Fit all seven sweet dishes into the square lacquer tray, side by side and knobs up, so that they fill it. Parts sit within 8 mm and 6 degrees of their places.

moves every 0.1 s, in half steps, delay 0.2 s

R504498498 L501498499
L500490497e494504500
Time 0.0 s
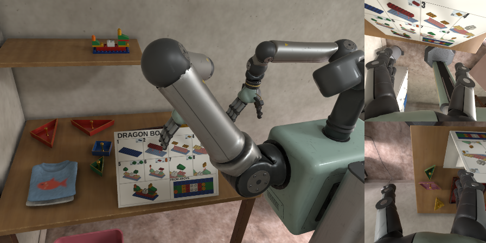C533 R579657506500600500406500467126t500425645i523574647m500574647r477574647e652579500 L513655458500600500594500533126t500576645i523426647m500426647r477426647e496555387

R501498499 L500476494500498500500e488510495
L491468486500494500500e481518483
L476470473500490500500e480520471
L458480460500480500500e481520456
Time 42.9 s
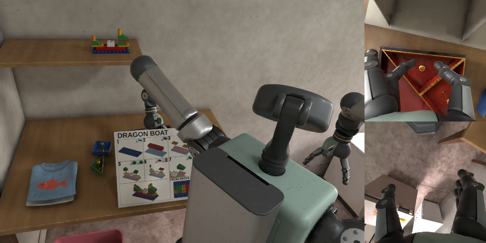C533 R653678454500600500434500575126t500425645i523574647m500574647r477574647e675599384 L486711518521586454407503464037t500529645i523403634m500474646r477403634e474603487

L412510469512502506500
L403508478514502506500r500498498
L396504482514502506500r500498498
L394498483512502507500
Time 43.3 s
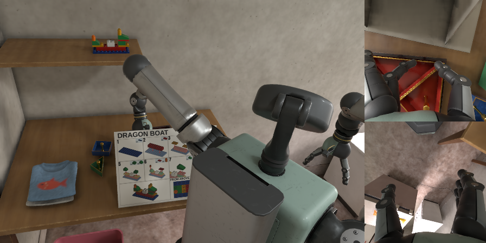C533 R653678454500600500434500575126t500425645i523574647m500574647r477574647e675599384 L472714509518589459407503465038t500529645i523398630m500474647r477401632e470599478

L396490477512502507500
L399482471514502506500
L404474462514502506500r500497498
L413468458512500507500
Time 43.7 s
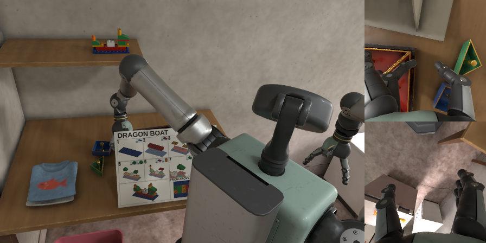C533 R653678454500600500434500575126t500425645i523574647m500574647r477574647e675599384 L449714505514594467406502466038t500529645i523398629m500474647r477402633e468597472

L428468457510500506500r500496496
L443472461506502504500r500497497
L462484472
L475496481501500502500
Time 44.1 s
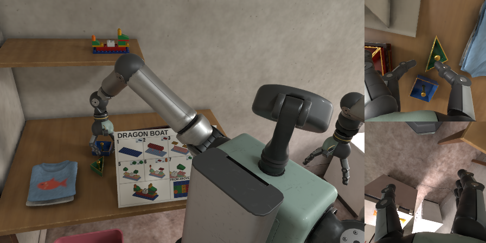C533 R653678454500600500434500575126t500425645i523574647m500574647r477574647e675599384 L430708497509597476406501467038t500529645i523398629m500474647r477400631e466593464

hold
L497498495
hold
hold
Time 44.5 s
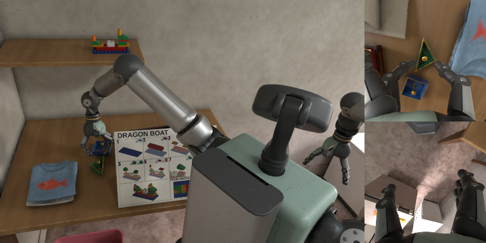C533 R653678454500600500434500575126t500425645i523574647m500574647r477574647e675599385 L424706493509597477406501467038t500529645i523398629m500474647r477398629e466593462

hold
L502512499t500497500m500503500
L503526501t500496500m500505500
L503536501t500496500
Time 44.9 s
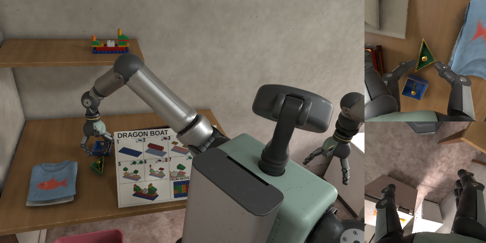C533 R653678454500600500434500575126t500425645i523574647m500574647r477574647e675599384 L424706493508597477406500467038t500529645i523398629m500474647r477398629e466593462

L502542499t500496500m500505500
L501540497t500496500m500505500
L501534497t500496500m500505500
L499522498t500496500m500505500
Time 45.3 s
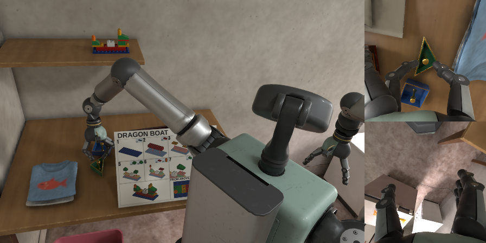C533 R653678454500600500434500575126t500425645i523574647m500574647r477574647e675599384 L424715494508597477406500467028t500524645i523398629m500479647r477398629e463597463

L499512498t500496500m500505500
Lt500496500m500505500
L501500497t500496500m500505500
Lt500496500m500505500
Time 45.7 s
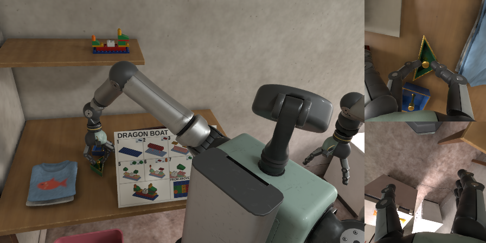C533 R653678454500600500434500575126t500425645i523574647m500574647r477574647e675599384 L424720494508597477406500467017t500520644i523398629m500485647r477398629e461600464

Lt500501501m500501500
Lt500497499i500501501m500506497r500501501
L501496497t500493497i500503503m500512494r500505504
L501490497t500490496i500506505m500516493r500506505
L499480498i500506505m500514494r500506505
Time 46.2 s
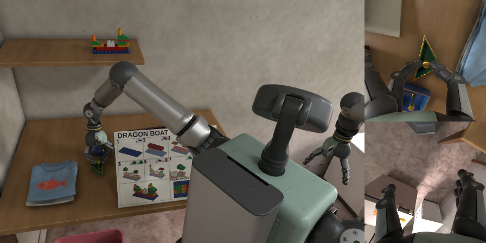C533 R653678454500600500434500575126t500425645i523574647m500574647r477574647e675599384 L424720494508597477406500467012t500518645i523398629m500488646r477398630e461601464

L498468496t500490496i500506505m500515494r500506505
L500460496i500506505r500507505
L501458497i500507505r500507505
L501464497500500500500i500507504r500507504
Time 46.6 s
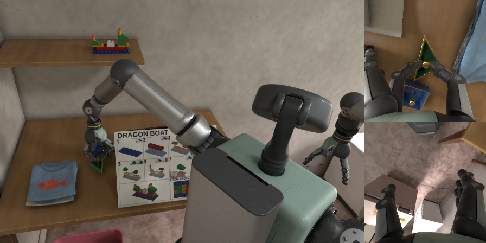C533 R653678454500600500434500575126t500425645i523574647m500574647r477574647e675599384 L424714494508597477406500467010t500517644i523405636m500489646r477407637e463597463

L499478498i500507504r500507504
Li500507504r500507504
Li500507504r500507504
Li500507504r500506503
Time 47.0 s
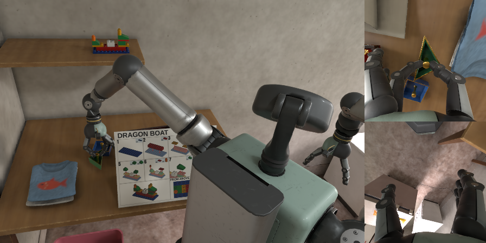C533 R653678454500600500434500575126t500425645i523574647m500574647r477574647e675599384 L424709494508597477406500467010t500517644i523413640m500489646r477414641e465594462

hold
hold
L502484499r500502501
L503470501
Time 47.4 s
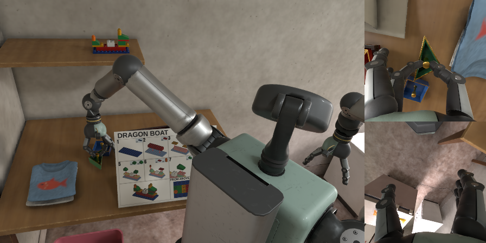C533 R653678454500600500434500575126t500425645i523574647m500574647r477574647e675599384 L424709494508597477406500467010t500517644i523420645m500489646r477420644e465594462

L508458507
L517452516500498500500
L534462528
L551476535500496500500
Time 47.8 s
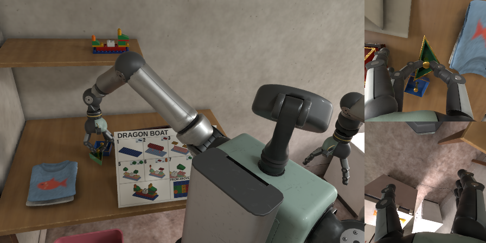C533 R653678454500600500434500575126t500425645i523574647m500574647r477574647e675599384 L426702495508597477406500467010t500517644i523421645m500489646r477422645e467591462

L569486537499494498500
L585492537499494498500
L594496532502494499500
L598498528502494499500
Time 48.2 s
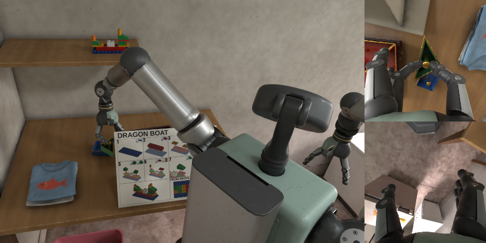C533 R653678454500600500434500575126t500425645i523574647m500574647r477574647e675599385 L438698503509597477407500464010t500517644i523421645m500489646r477422645e470587463

L602500526501494497500
L602502526499494498500
L600504527499494498500
L600504532501494497500
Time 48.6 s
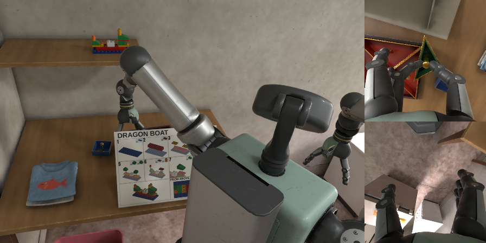C533 R653678454500600500434500575126t500425645i523574647m500574647r477574647e675599384 L463698511510597478409500459010t500517644i523421645m500489646r477422645e471586462

L597504535502494499500
L596504538500494500500
L594504543499494498500
L592506548501494497500
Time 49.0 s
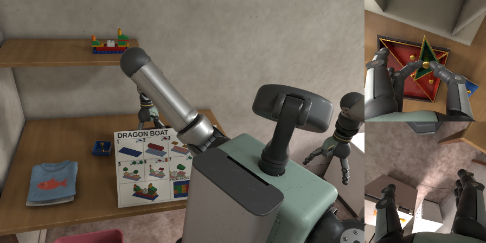C533 R653678454500600500434500575126t500425645i523574647m500574647r477574647e675599385 L482699518511597478410501455010t500517644i523421645m500489646r477422645e470589465

L585510552502494499500
L575514550502494499500
L562520545
L543526534
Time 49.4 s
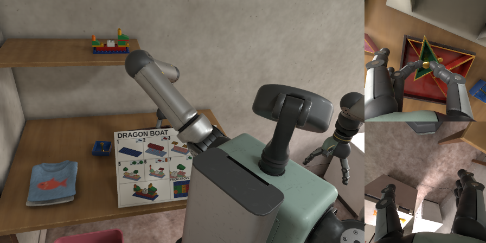C533 R653678454500600500434500575126t500425645i523574647m500574647r477574647e675599385 L501701529513597479413501451010t500517644i523421645m500489646r477422645e472595476

L525526519
L511522508
L504510500
L501502497
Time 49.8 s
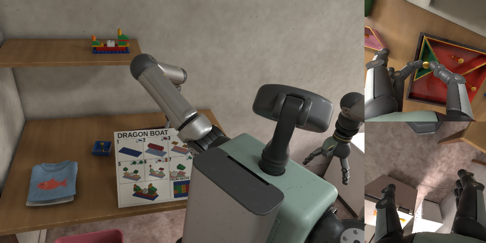C533 R653678454500600500434500575126t500425645i523574647m500574647r477574647e675599384 L510707536513597479413501451010t500517644i523421645m500489646r477422645e475602486

hold
hold
hold
L497502499501500497500
L497508499500498496500
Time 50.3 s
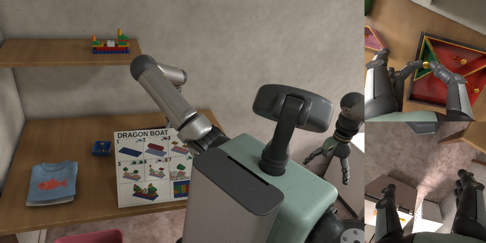C533 R653678454500600500434500575126t500425645i523574647m500574647r477574647e675599384 L510708536513597479413502451010t500517644i523421645m500489646r477422645e474603487

L499514498
L499518498
L499522498
L501524497
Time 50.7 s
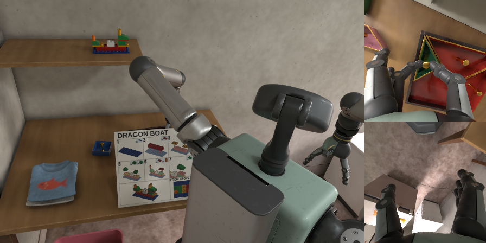C533 R653678454500600500434500575126t500425645i523574647m500574647r477574647e675599384 L510711536516597479414503450010t500517644i523421645m500489646r477422645e474604487

L502520495
L504516494
L504512494
L505508496
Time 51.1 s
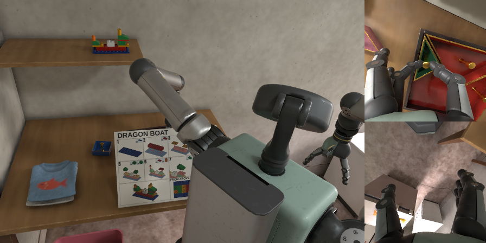C533 R653678454500600500434500575126t500425645i523574647m500574647r477574647e675599384 L510716536515597479414503450010t500517644i523421645m500489646r477422645e473607489

hold
L501500497
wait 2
Lt500493498m500511496
L499502498t500498499m500504499
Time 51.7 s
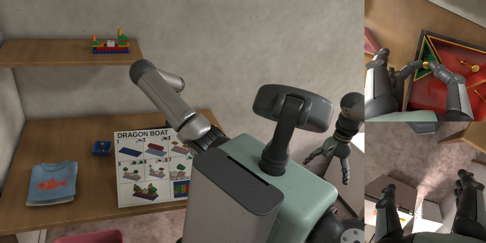C533 R653678454500600500434500575126t500425645i523574647m500574647r477574647e675599384 L511718536516597479414503450011t500517644i523421645m500489646r477422645e473608490

Lt500501500m500499500
L498500496
L498498496t500501500m500499500
L499494498t500501500
L499482498t500503500m500498500
L501470497t500508500i500492496m500491500r500492496
L505460496t500511501i500486492m500487500r500486492
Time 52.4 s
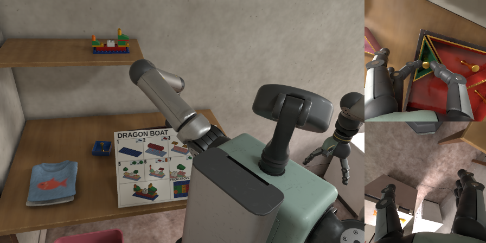C533 R653678454500600500434500575126t500425645i523574647m500574647r477574647e675599384 L510717536515597479414503450015t500519644i523421645m500487647r477422645e473607489

L513456494i500486492r500484491e507476492
L535454494500502500500t500505500i500489492m500493500r500486490
L558458492500504500500t500501500i500491493r500489491
L576464492500508500500i500492493r500495496
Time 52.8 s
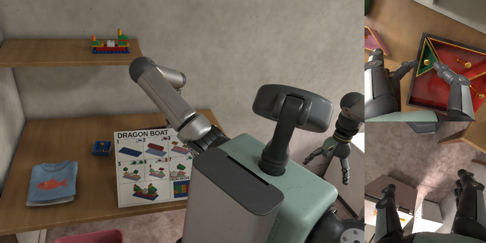C533 R653678454500600500434500575126t500425645i523574647m500574647r477574647e675599384 L512710535516597480414503450034t500528645i523409639m500476647r477410639e474604487

L589470490498510501500i500494495r500497498
L595478489499510503500i500496497r500497497
L597486489501510502500r500496496
L600492481500510500500e545510543
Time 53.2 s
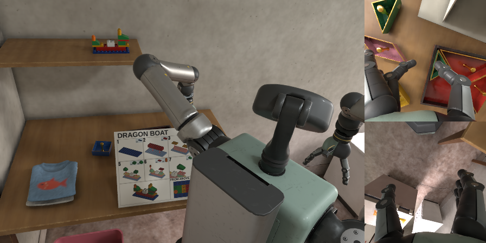C533 R653678454500600500434500575126t500425645i523574647m500574647r477574647e675599384 L527702534514597479411503455038t500529645i523400631m500473647r477402633e478603491

L595500472500510500500
L592504464501512502500
L584508462501510502500
L571510463500506500500
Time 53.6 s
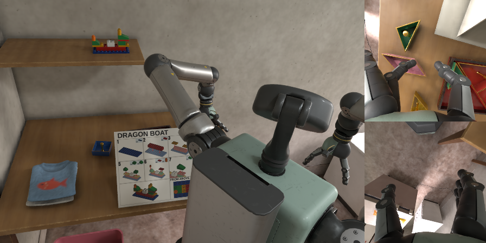C533 R653678454500600500434500575126t500425645i523574647m500574647r477574647e675599384 L551702529510597478407501463038t500529645i523397629m500473647r477398629e490605502

L557510470499504498500
L537510480
L520510486
L509506491
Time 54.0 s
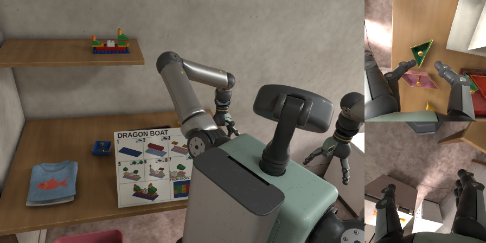C533 R653678454500600500434500575126t500425645i523574647m500574647r477574647e675599384 L564704523507597477406499467038t500529645i523398629m500473647r477398629e497604505

hold
hold
hold
hold
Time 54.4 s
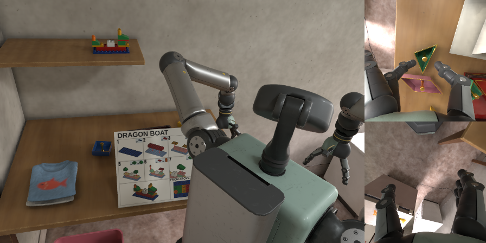C533 R653678454500600500434500575126t500425645i523574647m500574647r477574647e675599384 L567706522508597477406500467038t500529645i523398629m500473647r477398629e499605506

L499512498t500496500m500504500
L500526500t500495500m500505500
L501538502t500495500m500505500
L501544502t500495500m500505500
L500542500t500495500m500505500
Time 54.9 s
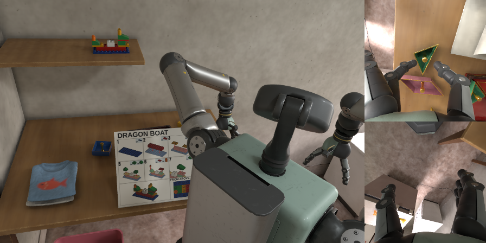C533 R653678454500600500434500575126t500425645i523574647m500574647r477574647e675599384 L567709522508597477406500467033t500526645i523398629m500476647r477398629e499606507

L499534498t500495500m500505500
L499522498t500495500m500505500
L499512498t500495500m500505500
Lt500495500m500505500
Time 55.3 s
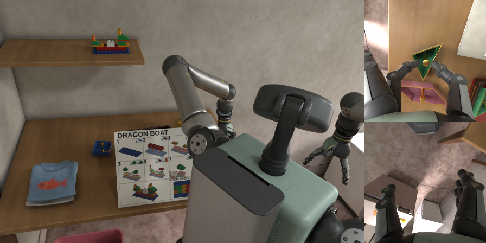C533 R653678454500600500434500575126t500425645i523574647m500574647r477574647e675599384 L567718522508597477406500467022t500521645i523398629m500481647r477398629e502610510

Lt500495500m500505500
Lt500498500m500503499
Lt500495498i500501501m500509496r500502502
Li500503503r500504504
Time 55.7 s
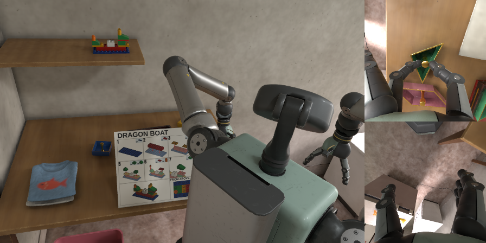C533 R653678454500600500434500575126t500425645i523574647m500574647r477574647e675599384 L567720522508597477406500467014t500517645i523398629m500485647r477398629e502610510

Lt500493498i500505504m500510497r500505504
L498492496t500493498i500505504m500509497r500506505
L498482496t500492497i500504504m500510496r500505504
L501468497t500492497i500506505m500512496r500506505
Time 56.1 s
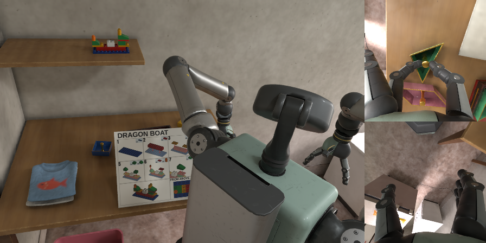C533 R653678454500600500434500575126t500425645i523574647m500574647r477574647e675599384 L567720522508597477406500467012t500516645i523400632m500487646r477401632e502610510

L501458497t500491497m500513495r500506504
L501456497t500490496i500504503m500515494r500504503
L501462497
L498478496t500489496i500502501m500517493r500504503
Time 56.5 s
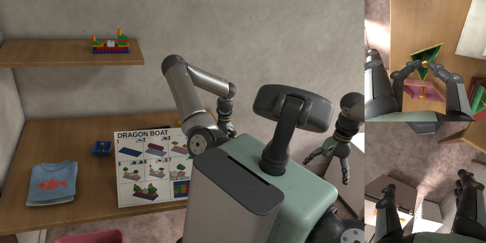C533 R653678454500600500434500575126t500425645i523574647m500574647r477574647e675599384 L567714522508597477406500467011t500516645i523407637m500487647r477408638e500608509

Li500502501r500503502
L499498498
hold
Lt500489495i500497498r500498499
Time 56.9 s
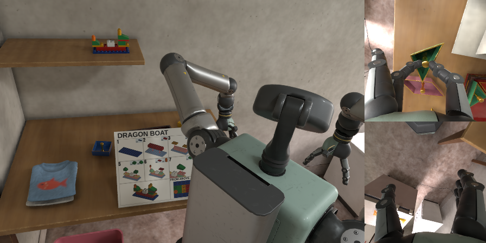C533 R653678454500600500434500575126t500425645i523574647m500574647r477574647e675599384 L567709522508597477406500467010t500515645i523412641m500487647r477411640e499606507

hold
L499494498
L499484498
L496470500
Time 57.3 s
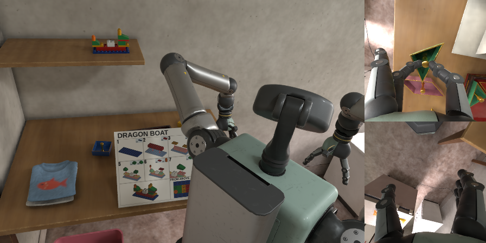C533 R653678454500600500434500575126t500425645i523574647m500574647r477574647e675599384 L567709522508597477406500467010t500515645i523414642m500487647r477413641e500606508

L486454503501500502500
L474444510
L454446520
L435454527500502500500e473480473
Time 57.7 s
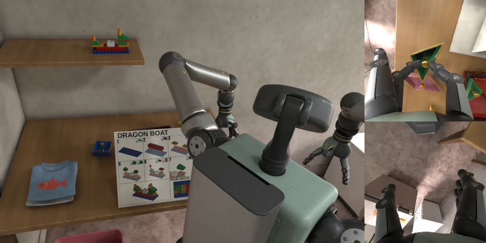C533 R653678454500600500434500575126t500425645i523574647m500574647r477574647e675599384 L566703523508597477406500467010t500515645i523414642m500487647r477411640e498604506

L421470534501512502500
L411482541501522502500
L409492542501534502500
L409500542501544502500
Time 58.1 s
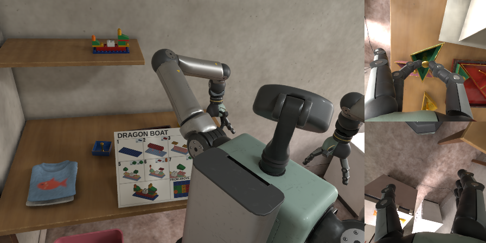C533 R653678454500600500434500575126t500425645i523574647m500574647r477574647e675599384 L553694529507597477404500471010t500515645i523414642m500487647r477411640e492600500

L411506537502546504500
L416510529502544504500
L415512521501544502500
L411512514501546502500
